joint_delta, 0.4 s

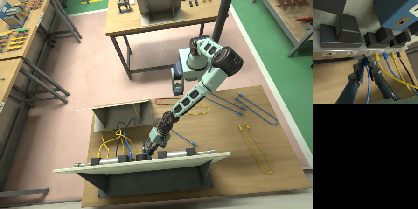R joints -7 55 -48 104 -42 -15 23, 599 -388 75, 49 -56 -67, 0 -77 64, 13. Torso joints 369. Base. Camera 740 -250 967, -46 -6 -89, 8 99 -11

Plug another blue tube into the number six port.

R520498535456482538510487 B500500500
